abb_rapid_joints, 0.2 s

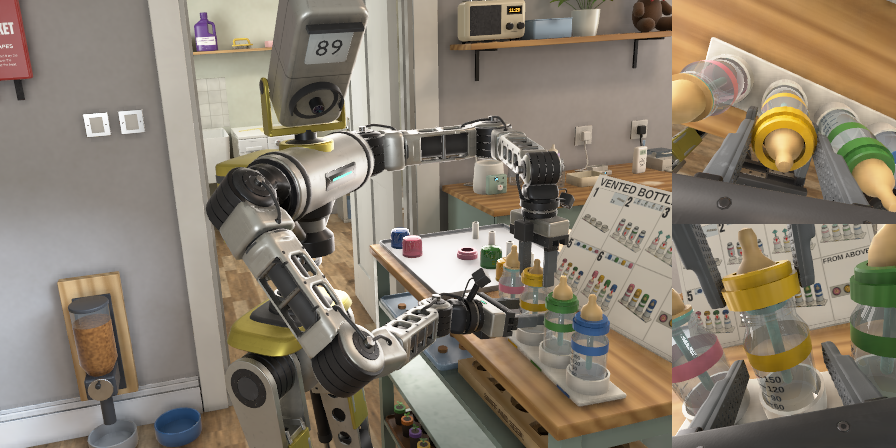R joints 46 15 -93 98 -41 -39 -88, 426 154 74, 66 73 -14, 74 -67 0, 70. L joints 92 43 -93 105 -89 88 112, 435 168 146, 0 0 -100, 78 -63 0, 56. Torso joints 487. Base. Camera 647 -977 598, -47 83 -28, 88 48 -6
T_ROB_R: MoveAbsJ [45.7,15.2,-93.4,97.7,-41.3,-38.8,-88.0], vmax, fine, tool0;
T_ROB_R: g_MoveTo 70.3;
T_ROB_L: MoveAbsJ [91.6,43.1,-93.3,104.6,-89.1,87.6,112.5], vmax, fine, tool0;
T_ROB_L: g_MoveTo 55.9;
Set_torso [487.3];
Set_base [0.0,0.0,0.0];

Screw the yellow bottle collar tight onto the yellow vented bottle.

T_ROB_R: MoveAbsJ [46.1,12.6,-92.9,93.8,-41.2,-37.5,-87.4], vmax, fine, tool0;
T_ROB_L: MoveAbsJ [91.3,43.1,-93.4,104.7,-89.5,87.3,112.6], vmax, fine, tool0;
T_ROB_L: g_MoveTo 45.9;
Set_base [-0.1,0.0,0.0];
